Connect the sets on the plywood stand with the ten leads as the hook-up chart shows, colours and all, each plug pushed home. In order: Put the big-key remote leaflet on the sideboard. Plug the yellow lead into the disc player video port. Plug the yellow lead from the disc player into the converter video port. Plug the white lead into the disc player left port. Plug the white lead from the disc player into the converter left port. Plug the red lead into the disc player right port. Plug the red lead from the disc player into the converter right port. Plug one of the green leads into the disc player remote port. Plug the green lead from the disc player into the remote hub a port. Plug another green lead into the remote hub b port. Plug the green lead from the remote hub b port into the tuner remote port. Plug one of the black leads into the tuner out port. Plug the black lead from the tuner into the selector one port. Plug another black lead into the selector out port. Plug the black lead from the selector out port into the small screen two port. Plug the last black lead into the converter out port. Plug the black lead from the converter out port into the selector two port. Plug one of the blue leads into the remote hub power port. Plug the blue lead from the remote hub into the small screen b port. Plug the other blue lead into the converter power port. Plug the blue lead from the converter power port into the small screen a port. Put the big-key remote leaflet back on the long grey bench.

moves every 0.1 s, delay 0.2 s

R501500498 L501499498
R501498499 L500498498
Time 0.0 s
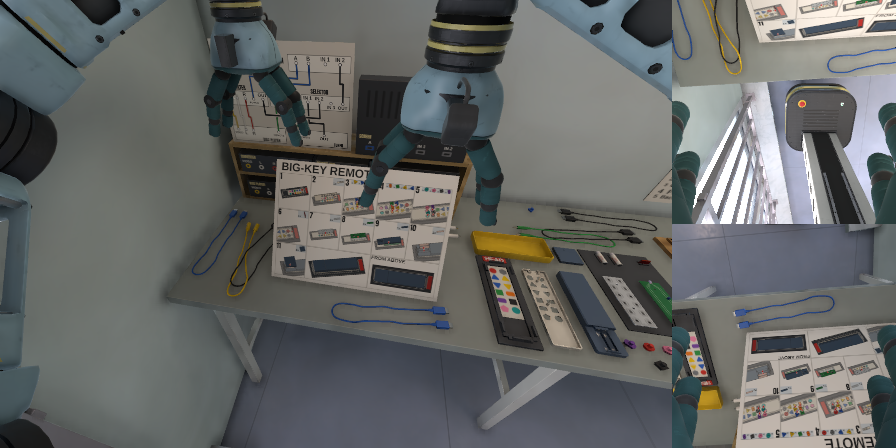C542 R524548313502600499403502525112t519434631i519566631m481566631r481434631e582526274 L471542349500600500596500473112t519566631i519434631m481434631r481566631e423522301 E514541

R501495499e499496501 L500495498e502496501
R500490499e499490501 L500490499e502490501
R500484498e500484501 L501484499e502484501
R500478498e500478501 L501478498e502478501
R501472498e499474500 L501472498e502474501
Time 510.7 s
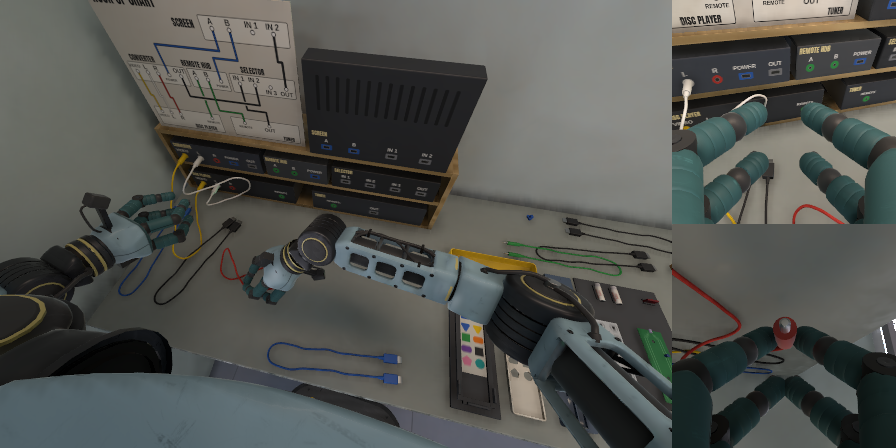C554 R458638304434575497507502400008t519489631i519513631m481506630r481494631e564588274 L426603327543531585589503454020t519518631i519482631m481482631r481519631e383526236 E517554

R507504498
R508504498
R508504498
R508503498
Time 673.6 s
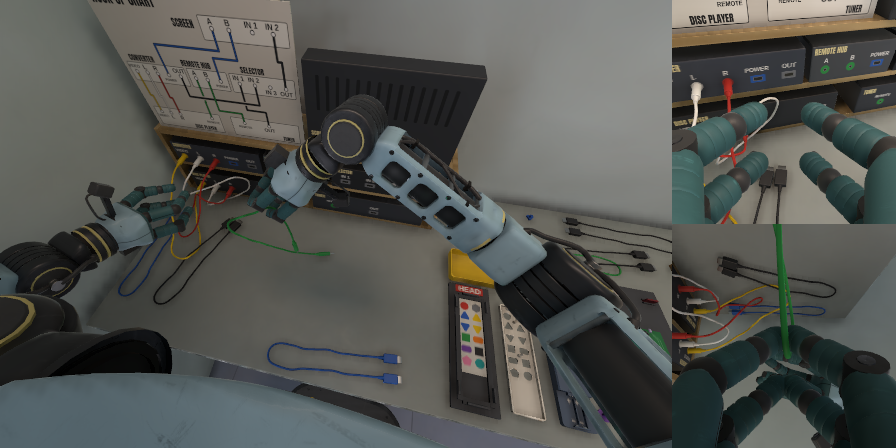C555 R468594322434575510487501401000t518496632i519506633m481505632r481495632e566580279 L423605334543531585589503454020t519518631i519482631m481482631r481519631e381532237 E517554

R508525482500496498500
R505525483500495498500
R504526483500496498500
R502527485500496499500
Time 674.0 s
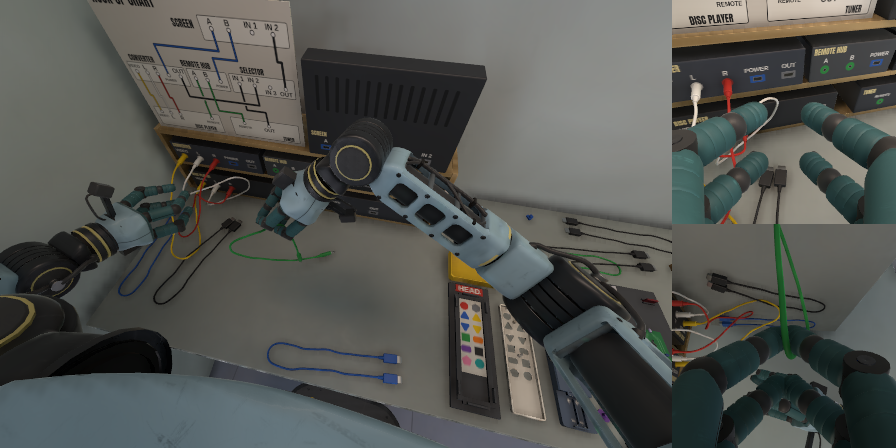C554 R471600317435576508490502401000t518496632i519506633m481505632r481495632e569583277 L423605334543531585589503454020t519518631i519482631m481482631r481519631e381532237 E517554

R500528487500496499500
R497529489500496499500
R495529491500496499500
R493529493500496500500
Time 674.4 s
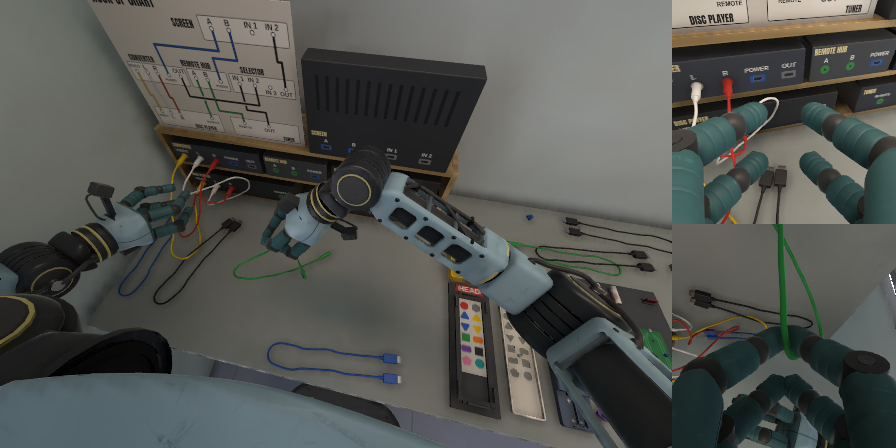C554 R472609313436577505494502400000t518496632i519506633m481505632r481495632e571587274 L423605334543531585589503454020t519518631i519482631m481482631r481519631e381532237 E517554

R492528494500496500500
R490527495
R489526495500498501500
R486525495500498501500
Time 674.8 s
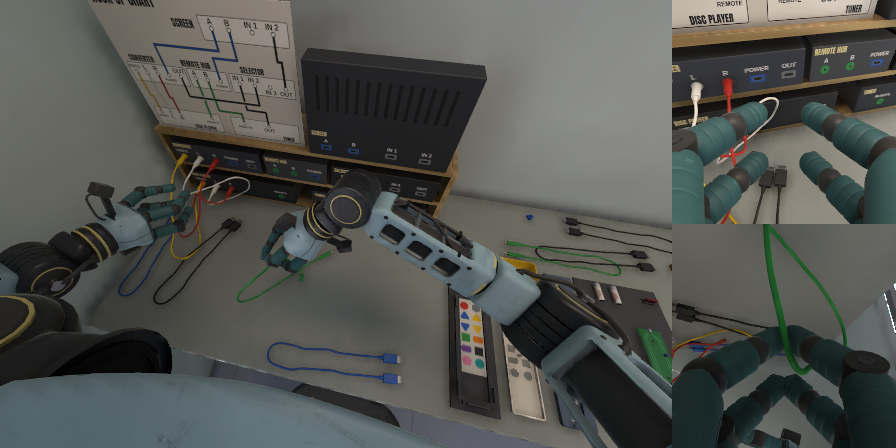C554 R470619310436577502499502400000t518496632i519506633m481505632r481495632e569590272 L423605334543531585589503454020t519518631i519482631m481482631r481519631e381532237 E517554

R483523495500499502500
R480522496500499502500
R479522496501499502500
R479522496501498502500
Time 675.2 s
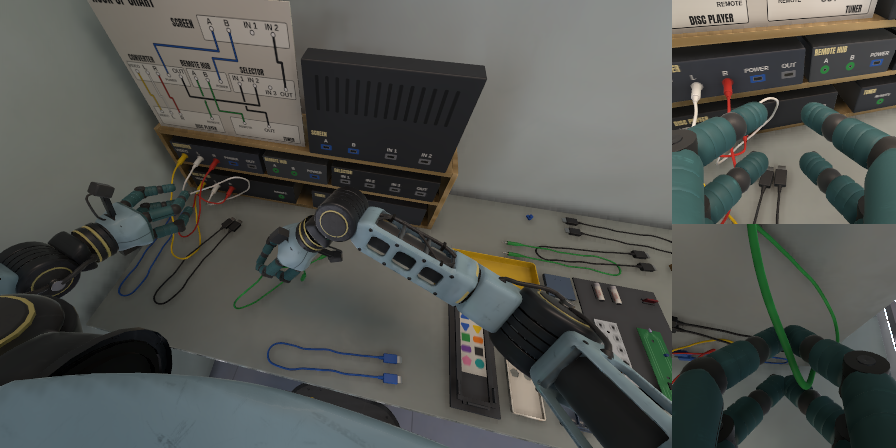C554 R465628309435576500501501400000t518496632i519506633m481505632r481495632e564593270 L423605334543531585589503454020t519518631i519482631m481482631r481519631e381532237 E517554

R480523496
R482524497
R483524498
R484525498
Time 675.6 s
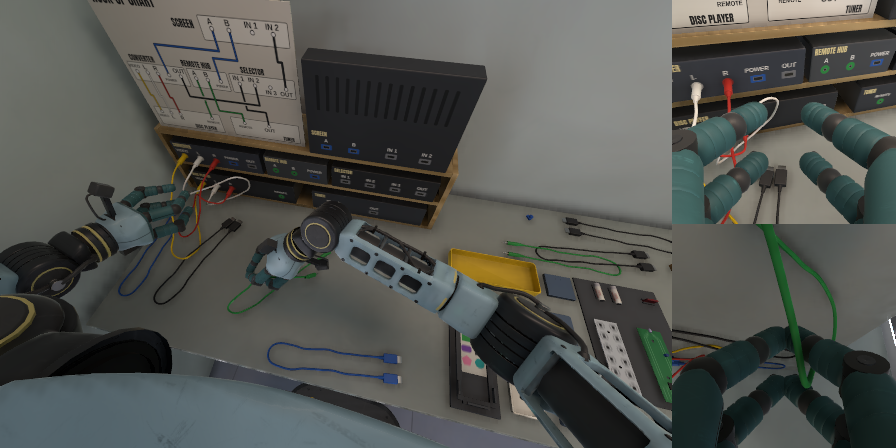C554 R458634308434575499503501400000t518496632i519506633m481505632r481495632e560595269 L423605334543531585589503454020t519518631i519482631m481482631r481519631e381532237 E517554

R485526498
R487523498
R490518498
R495511499
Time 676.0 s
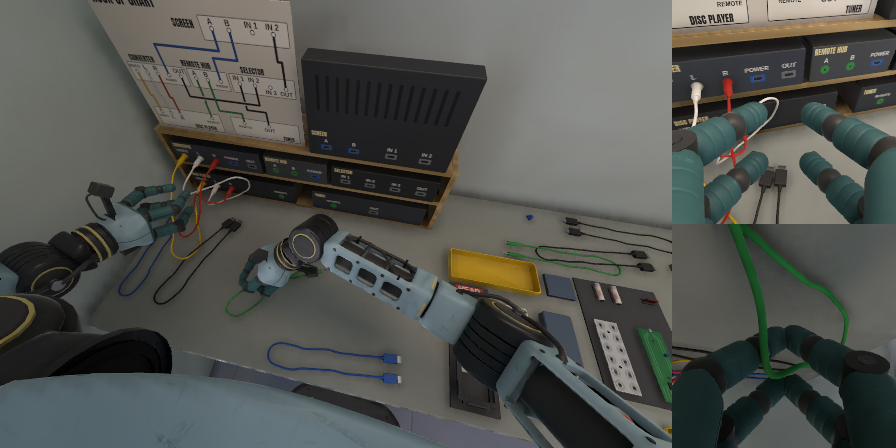C554 R453643308434575499504501400000t518496632i519506633m481505632r481495632e553596268 L423605334543531585589503454020t519518631i519482631m481482631r481519631e381532237 E517554

hold
R500502499
hold
hold
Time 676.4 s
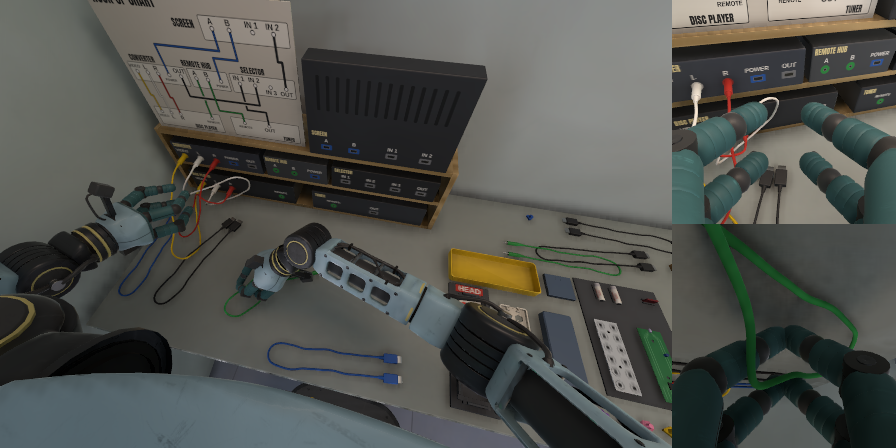C554 R450647308434575499503502400000t518496632i519506633m481505632r481495632e550597267 L423605334543531585589503454020t519518631i519482631m481482631r481519631e381532237 E517554

hold
Rt500513494i500479489m500481490r500519490
Rt500505496i500488493m500489494r500511494
Rt500492499i500504497m500505498r500495498
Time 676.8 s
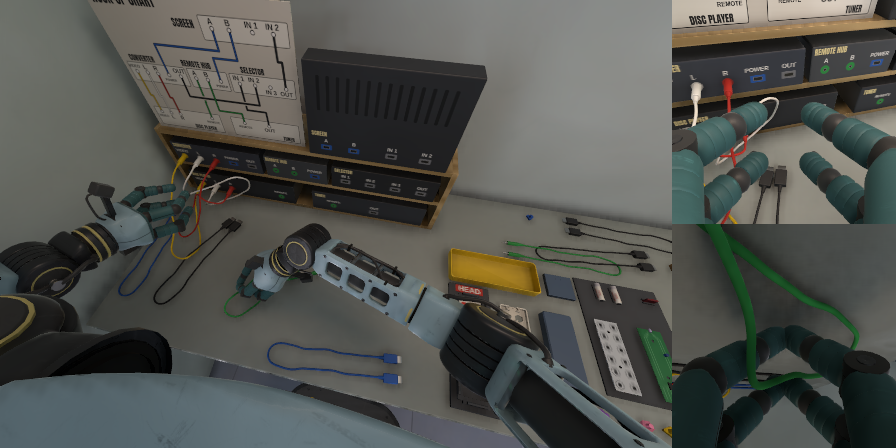C554 R450648308434575499503502400000t518496632i519506633m481505632r481495632e550597267 L423605334543531585589503454020t519518631i519482631m481482631r481519631e381532237 E517554

Rt500484499i500516498m500516499r500484499
Rt500484500i500517499m500517499r500483499
Rm500513500
hold
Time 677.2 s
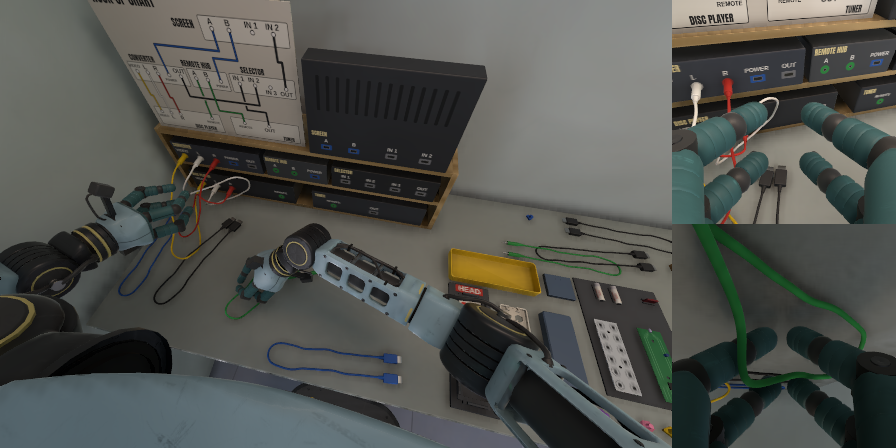C554 R450648308434575499503502400019t518482631i519517631m481517631r481484631e550597267 L423605334543531585589503454020t519518631i519482631m481482631r481519631e381532237 E517554

hold
hold
hold
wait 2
R501499498
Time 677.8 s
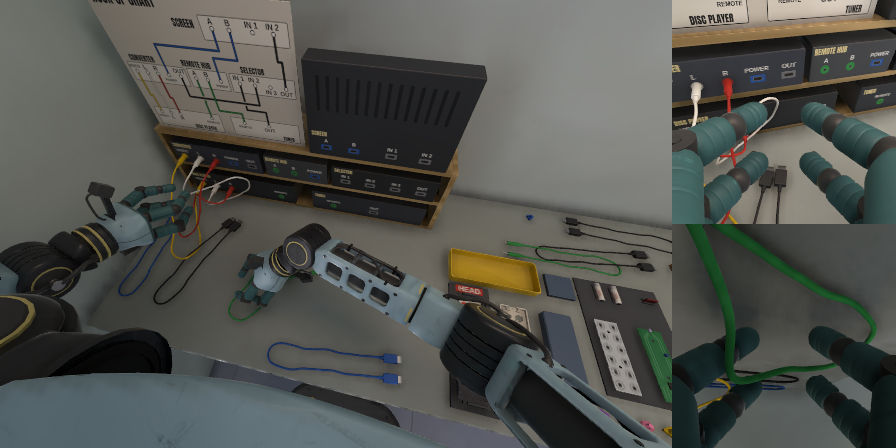C554 R450648308434575499503502400030t518477631i519523631m481523631r481477631e550597267 L423605334543531585589503454020t519518631i519482631m481482631r481519631e381532237 E517554

hold
hold
R501499499
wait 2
R500499499500500498500t500492500i500508500m500508500r500492500
R500498499500500497500
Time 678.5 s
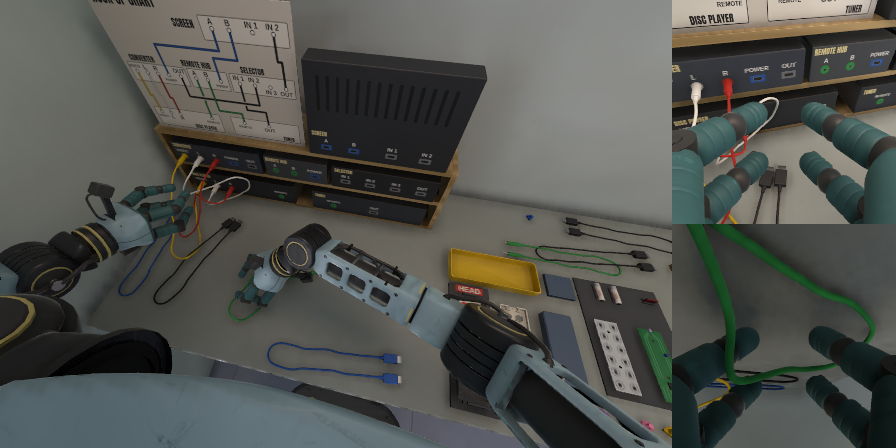C554 R450648308434575499503502400030t518477631i519523631m481523631r481477631e550597267 L423605334543531585589503454020t519518631i519482631m481482631r481519631e381532237 E517554

R499498499500500497500e497490508
Re500486511
R500499499500500498500t500491500i500509500m500509500r500491500
R501498500499500495500t500485500i500515500m500516500r500485500e496484511
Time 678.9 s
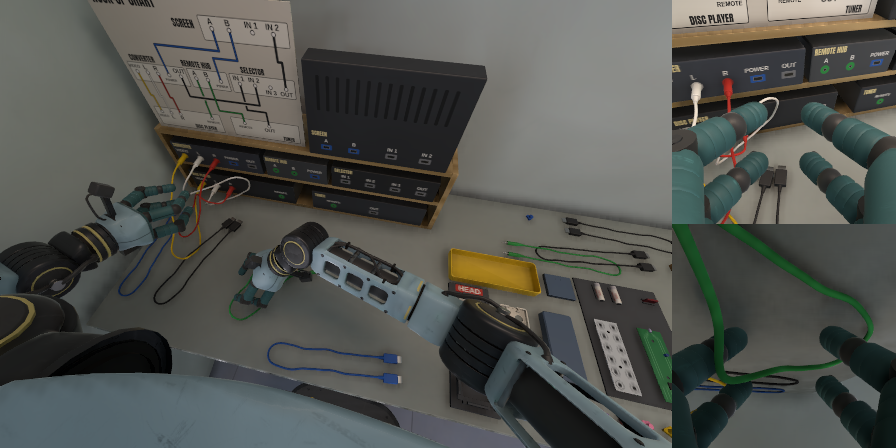C554 R450648308436577499503502400045t518470631i519530631m481530631r481470631e549594269 L423605334543531585589503454020t519518631i519482631m481482631r481519631e381532238 E517554

R501497500499499493500m500514500e493483512
R500497500500499494500i500509500r500491500e495479514
Re498477515
R501499499500500498500t500497500i500504500m500503500r500496500e500475515
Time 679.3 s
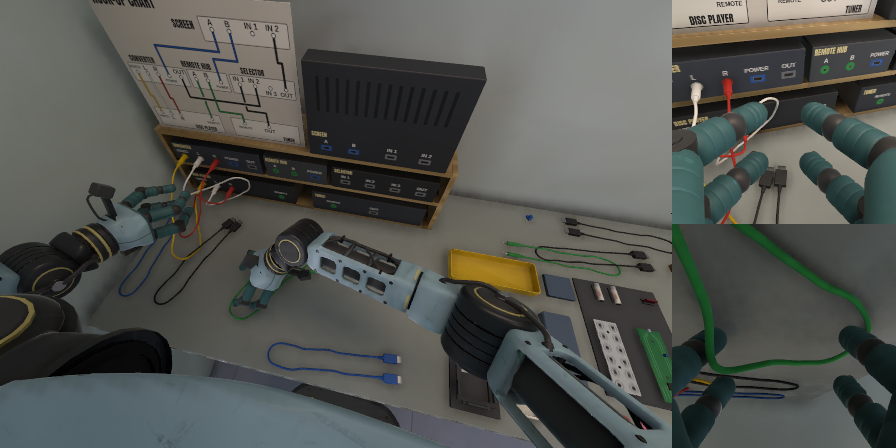C554 R450647308440580498504501400071t518456631i519543631m481543631r481457631e549591271 L423605334543531585589503454020t519518631i519482631m481482631r481519631e381532238 E517554

R502498501498500497500t500496500i500504500m500504500r500496500e495478512
R503496503495500495500
R503495502495500496500t500496500i500505500m500505500r500495500
R502496501496500497500
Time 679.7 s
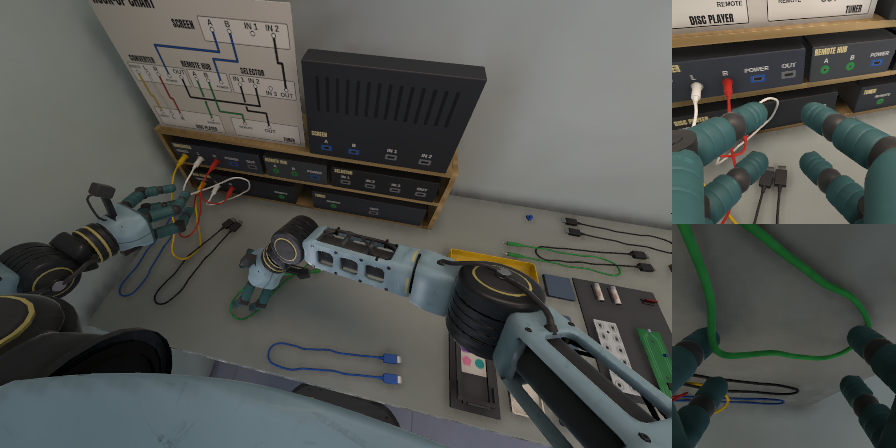C554 R450647308443582497504499400080t518452631i519548631m481548631r481452631e547583277 L423605334543531585589503454020t519518631i519482631m481482631r481519631e381532238 E517554

hold
hold
hold
hold
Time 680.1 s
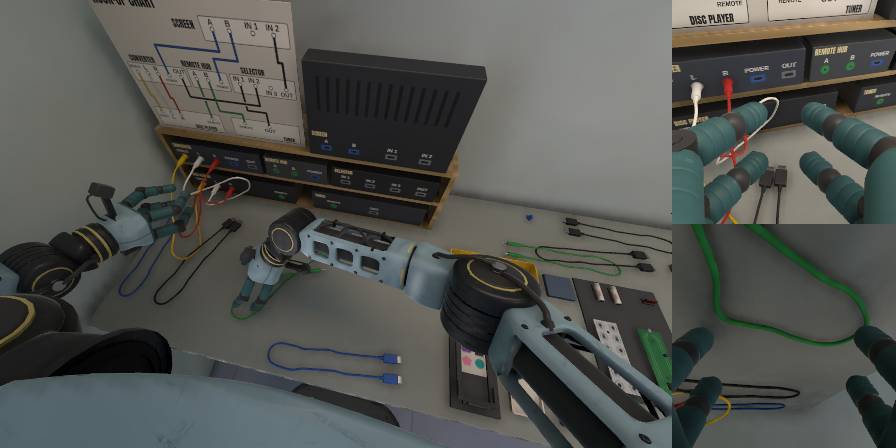C554 R451646309445584494504495400086t518449631i519551631m481551631r481449631e546581277 L423605334543531585589503454020t519518631i519482631m481482631r481519631e381532237 E517554

R506492499
R514484500i500499500r500501500
R526474502t500504501i500494501m500494501r500506501
R535468503t500505500i500495500m500496500r500505500
R543469506500502500500i500495500m500496500r500504500
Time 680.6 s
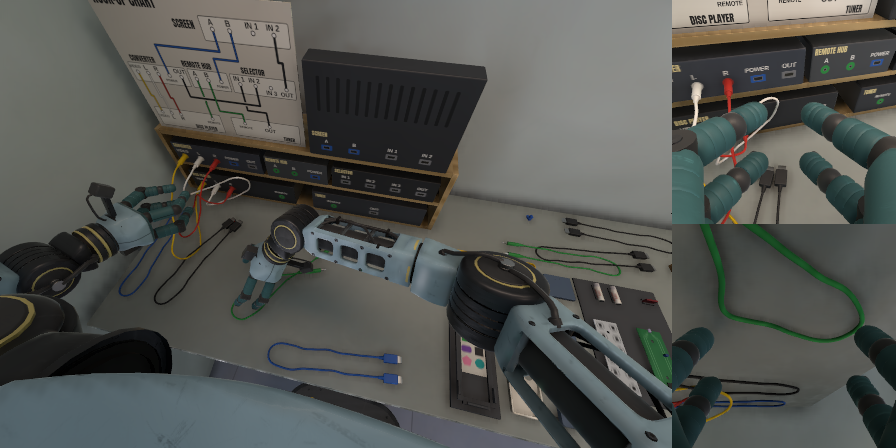C554 R453643309446584494504496400086t518449631i519551631m481551631r481449631e548581278 L423605334543531585589503454020t519518631i519482631m481482631r481519631e381532238 E517554

R548473509501504499500t500503499i500496499m500497499r500504499e546485505
R551479510501505498500t500504500i500496500m500496500r500504500e546485502
R553482511501506498500t500505500i500495500m500496500r500505500e546486499
R556484512501507498500t500505500i500495500m500495500r500505500
